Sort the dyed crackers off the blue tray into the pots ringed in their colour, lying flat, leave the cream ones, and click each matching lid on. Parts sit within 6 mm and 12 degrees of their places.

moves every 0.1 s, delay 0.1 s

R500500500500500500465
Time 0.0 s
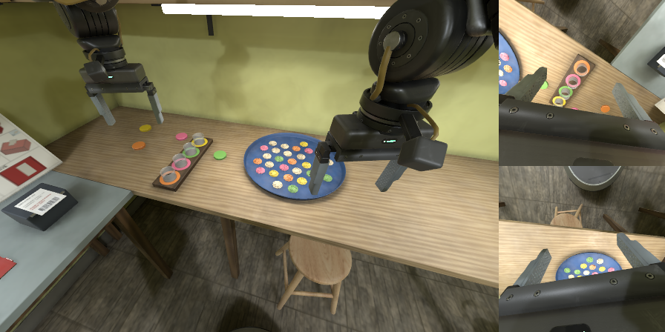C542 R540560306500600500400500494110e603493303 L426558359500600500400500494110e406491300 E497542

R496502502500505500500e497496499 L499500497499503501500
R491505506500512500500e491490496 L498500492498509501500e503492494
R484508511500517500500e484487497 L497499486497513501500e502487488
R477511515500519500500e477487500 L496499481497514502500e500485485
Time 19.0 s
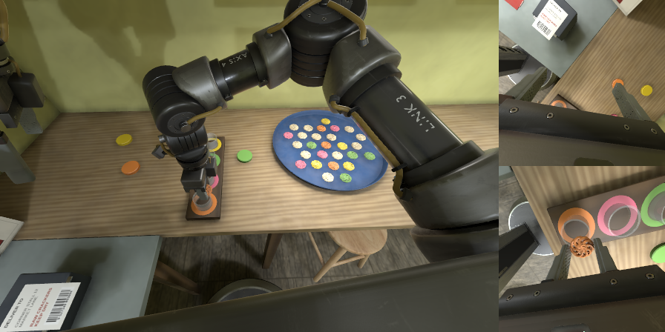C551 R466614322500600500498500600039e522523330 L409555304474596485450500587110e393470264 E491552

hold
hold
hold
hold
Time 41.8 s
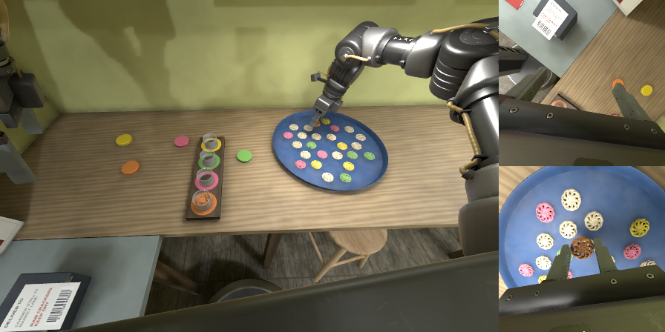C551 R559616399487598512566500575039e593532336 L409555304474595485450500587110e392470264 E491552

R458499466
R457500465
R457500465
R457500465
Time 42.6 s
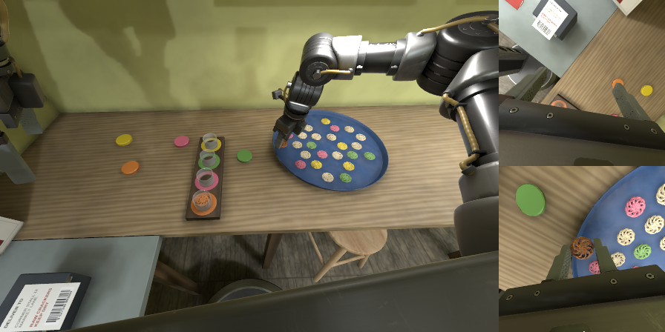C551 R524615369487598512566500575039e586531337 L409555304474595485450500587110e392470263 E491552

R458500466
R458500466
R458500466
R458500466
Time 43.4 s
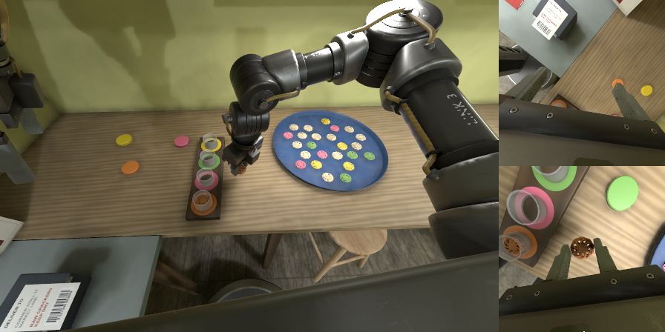C551 R488615341487598512566500575039e554527340 L409555304474595485450500587110e392470263 E491552

R458500466
R461500469
R465502472
R474505479
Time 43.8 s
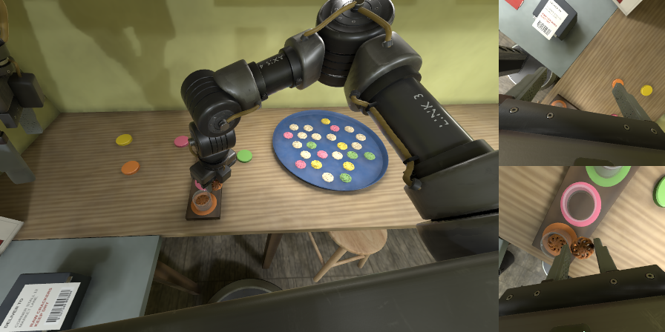C551 R470615327487598512566500575039e533526336 L409555304474595485450500587110e393470263 E491552

R484509486
R493508493
R498504498
hold
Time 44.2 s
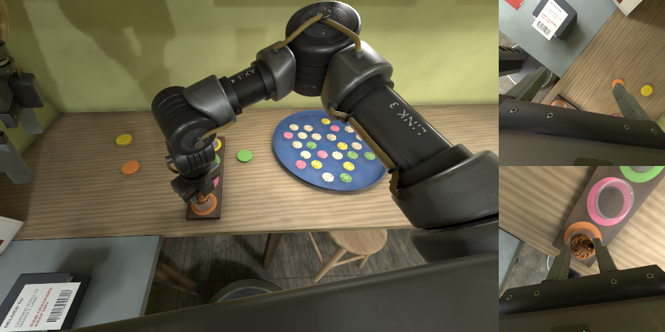C551 R463618320487598512566500575039e524528333 L409555304474596485450500587110e393470264 E491552

hold
hold
R500500500500500500509
hold
hold
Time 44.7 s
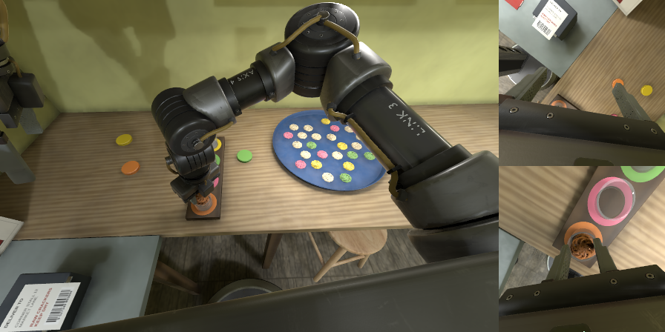C551 R462618320487598512566500575039e524528333 L409555304474596485450500587110e393470263 E491552

hold
R505497502499503499500
R512491505499508499500
R523490511499512498500e517484503
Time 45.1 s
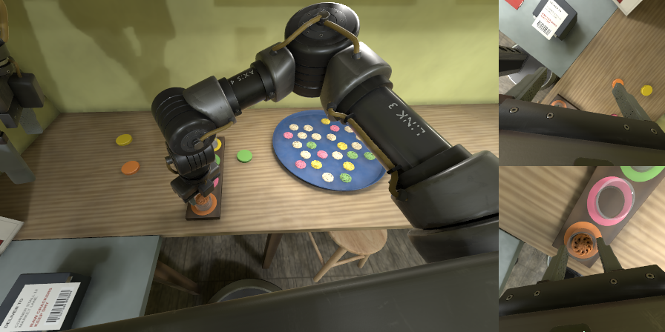C551 R463618320487599511568500574048e524528333 L409555304475596485450500587110e393470263 E491552

R535494517498513498500e527481505
R544498522497513498500e538487509
R548500524497513499500
R550500525498513498500
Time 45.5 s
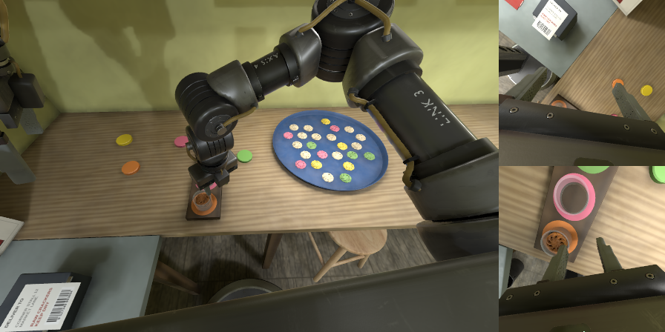C551 R476615327492599511580500560048e535522336 L409555304475596485450500587110e392470264 E491552

R550500524498513498500
R549500524498513498500
R549500524498513499500
R549500524497513499500
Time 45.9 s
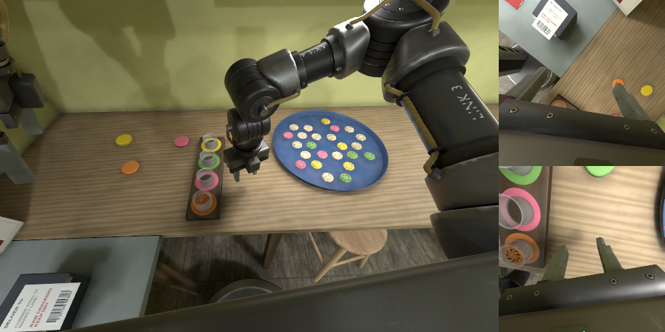C551 R497615337496600509590500544048e555523339 L409555304475596485450500587110e392470263 E491552

R550500524497513499500e545499497
R550500524498513499500
R549501525498513499500
R548505524497513499500
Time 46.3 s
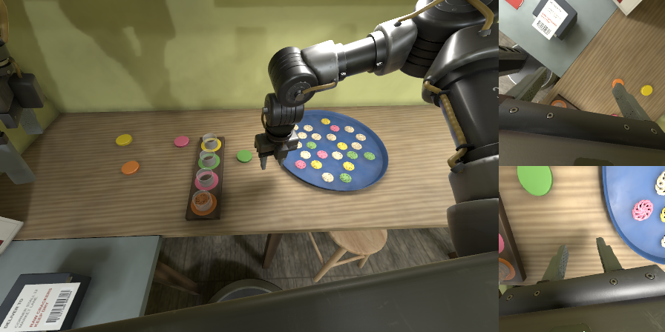C551 R518615347498600506597500526048e575523338 L409555304475596485450500587110e392470263 E491552

R549510523497513499500
R543515521498513499500
R534521517498514499500
R522522511498511500500
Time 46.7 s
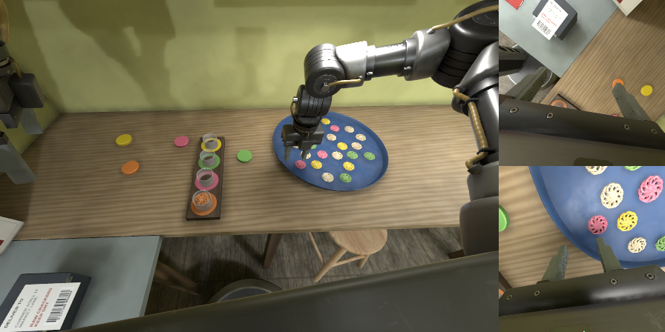C551 R538619357500600502600500507048e591527335 L409555304474596485450500587110e392470263 E491552

R511520506e506510500
R504513502
hold
hold
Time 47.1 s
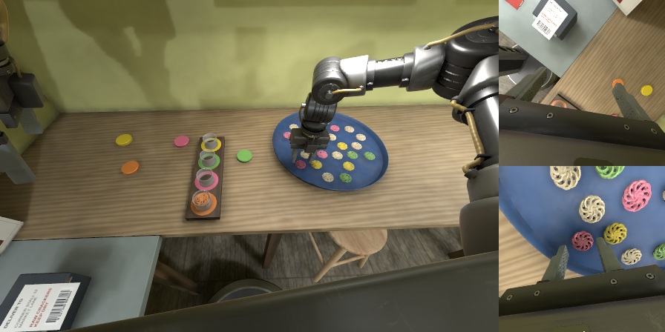C551 R544627360500600500600500497048e594532335 L409555304474595485450500587110e392470263 E491552

hold
R500500500
R500501500
R500505500
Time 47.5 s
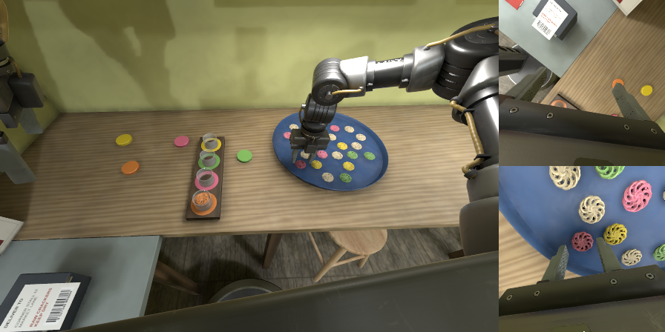C551 R544627360500600500600500498048e594532335 L409555304474595485450500587110e392470263 E491552

R500509500
R500511500
R500510500
hold
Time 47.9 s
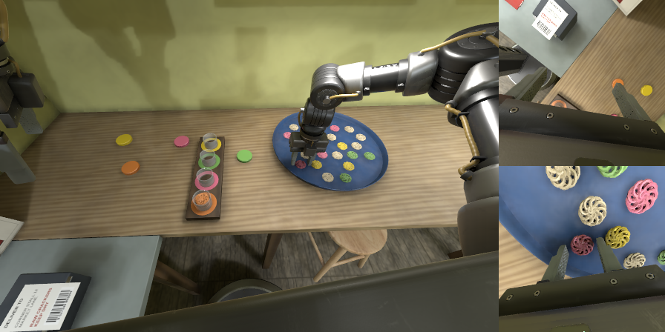C551 R544630360500600500600500497048e593535336 L409555304474596485450500587110e392470263 E491552

R500501500
hold
hold
R500500500500500500489
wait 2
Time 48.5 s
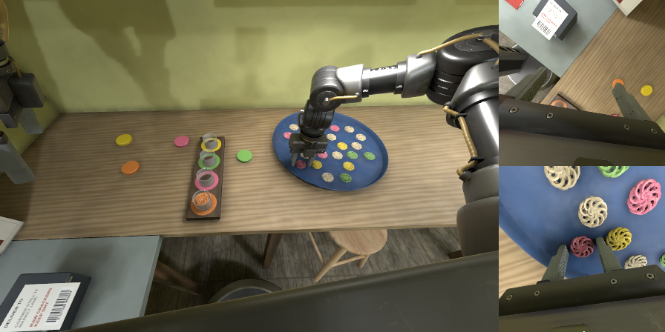C551 R544632360500600500600500498048e593535336 L409555304474595485450500587110e392470263 E491552

hold
R499494499
R497484499
R490474498
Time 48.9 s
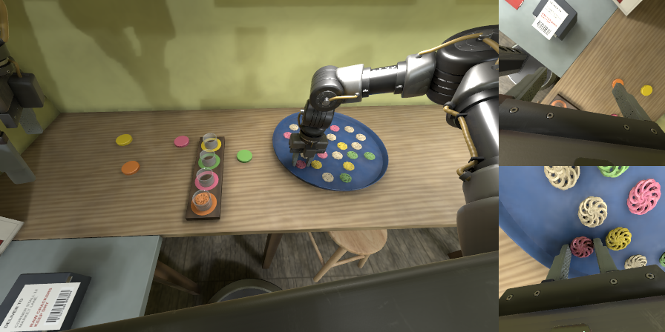C551 R544631360500600500600500498039e593535336 L409555304474595485450500587110e392470263 E491552

R480467495
R468468492
R458477489
R451486488
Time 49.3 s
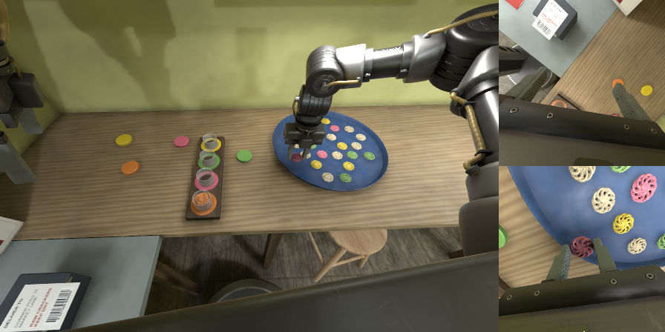C551 R536619359500600500600500498039e588528336 L409555304474595485450500587110e392470264 E491552

R449494488e453488506
R448498488e449485503
R449499487e450491502
R449500487
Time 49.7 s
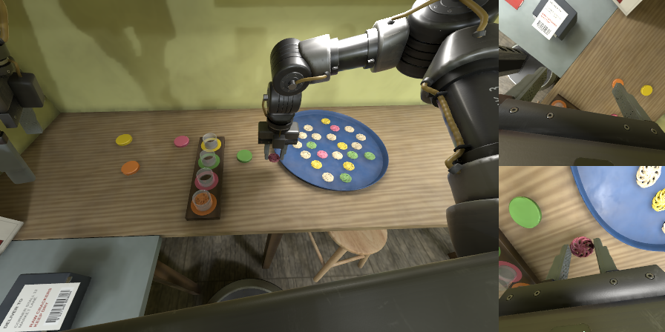C551 R515615353500600500600500498039e570522339 L409555304474595485450500587110e392470263 E491552

R448500487
R448501487500500500500
R448500488
R448500488
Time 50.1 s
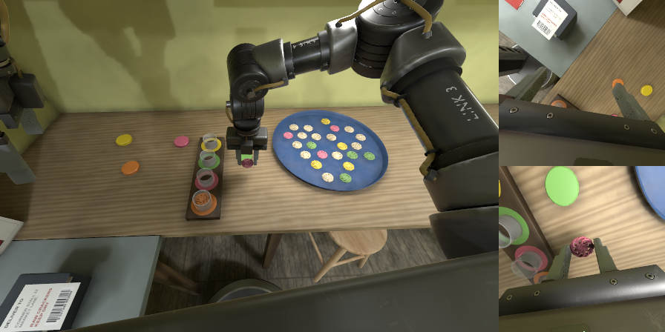C551 R493616348500600500600500497039e549523338 L409555304474595485450500587110e392470263 E491552

R448499487
R452501487
R458503489
R469505492
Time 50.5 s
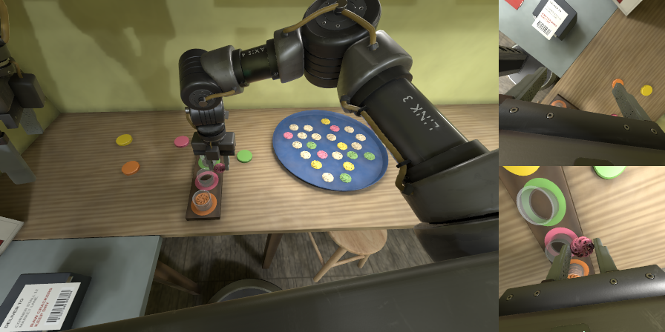C551 R472616343501600500600499497039e528526334 L409555304474595485450500587110e393470264 E491552

R481508496
R491507498
R497504500
hold
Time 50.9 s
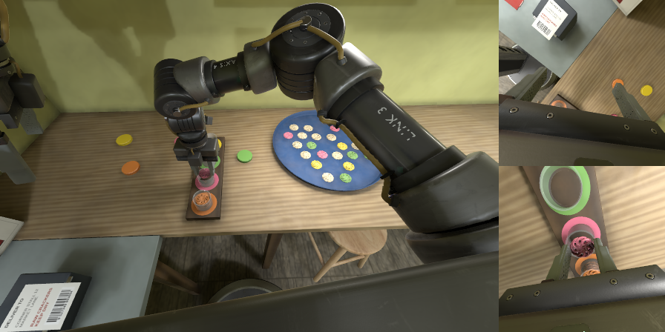C551 R462618341501600500600499497039e519529331 L409555304474596485450500587110e393470264 E491552

R500500500
hold
R500500500500500500509
hold
hold
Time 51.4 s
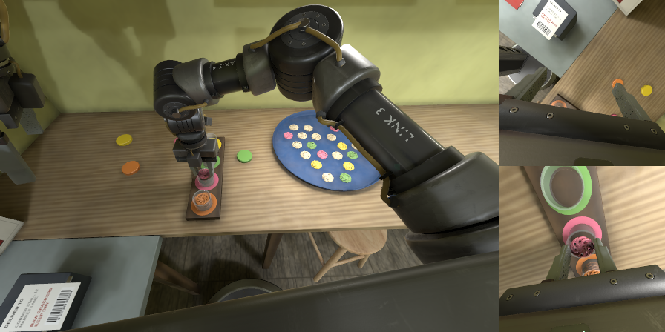C551 R462619341500600500600500497040e519529331 L409555304474596485450500587110e392470264 E491552

hold
R504496502
R509491507e510490502
R518489514e517489505
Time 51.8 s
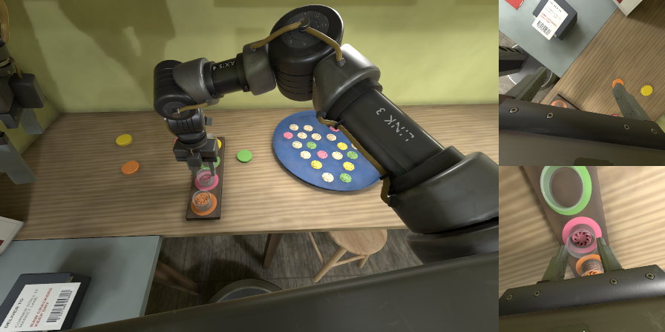C551 R463618341500600500600500497048e520529331 L409555304475596485450500587110e392470264 E491552

R529493522e526492509
R537497529e533495512
R540500531e534496511
R542501532
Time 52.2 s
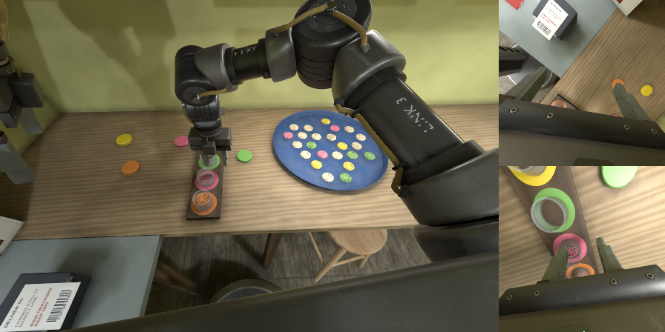C551 R473615349500600500600500498048e529525334 L409555304475596485450500587110e392470263 E491552

R541500531
R541499531
R541499531
R541500532
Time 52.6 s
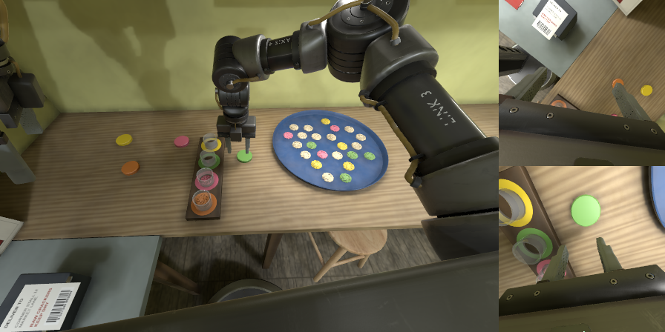C551 R491615363500600500600500498048e543524338 L409555304475596485450500587110e392470263 E491552

R541500532
R541500531
R541500531
R541501532
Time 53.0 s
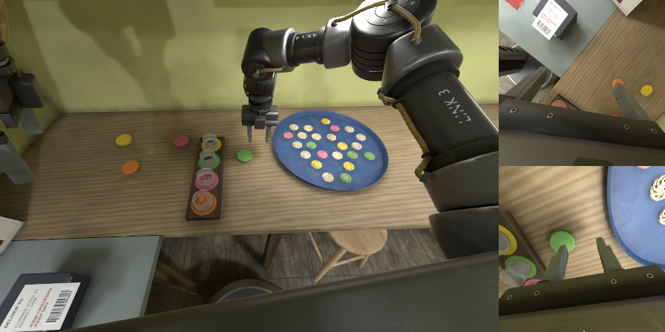C551 R508615376500600500600500498048e553525339 L409555304474596485450500587110e392470263 E491552

R541502532
R540505531
R539510531
R535516527
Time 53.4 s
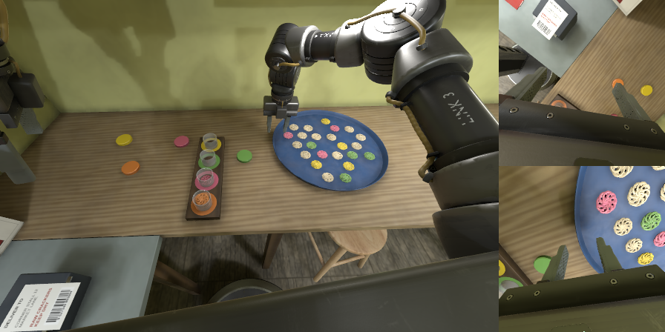C551 R523616388500600500600500498048e559527340 L409555304474596485450500587110e392470263 E491552

R527521521e501528505
R518522514
R510519507
R503512503
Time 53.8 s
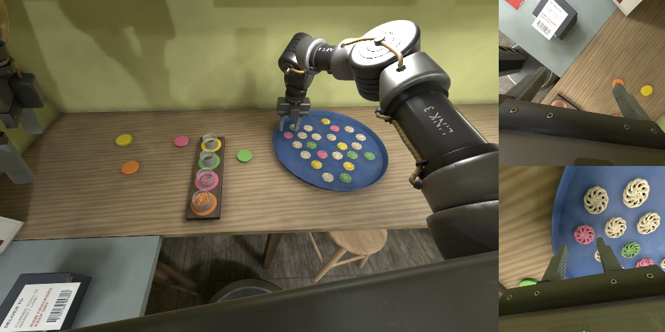C551 R537624398500600499600500497048e559537342 L409555304474596485450500587110e392470263 E491552

hold
hold
hold
R500500500
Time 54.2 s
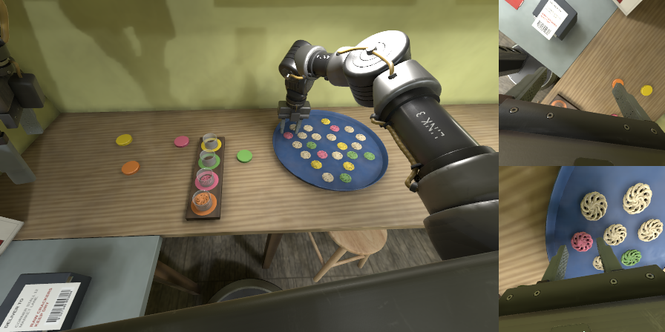C551 R538627399500600500600500498048e558540342 L409555304474596485450500587110e392470264 E491552

R500503500
R500507500
R500510499
R500511500
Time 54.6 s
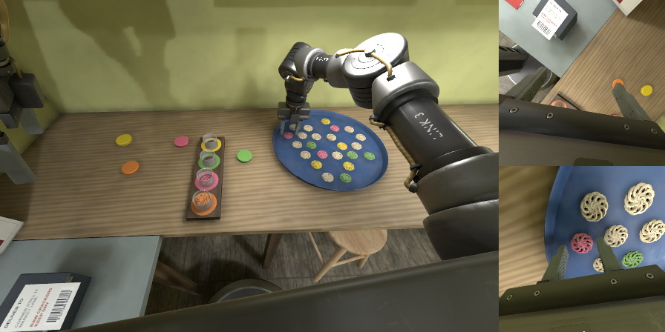C551 R538629399500600500600500497048e558541342 L409555304474596485450500587110e392470263 E491552

R500508500
hold
hold
hold
R500500500500500500489
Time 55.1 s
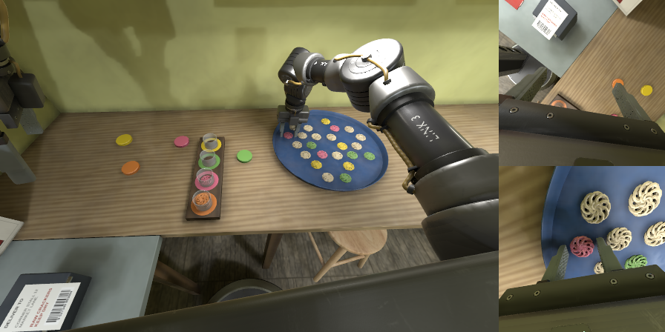C551 R538632399500600500600500497048e558543343 L409555304474596485450500587110e392470264 E491552

hold
hold
hold
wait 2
R499494499
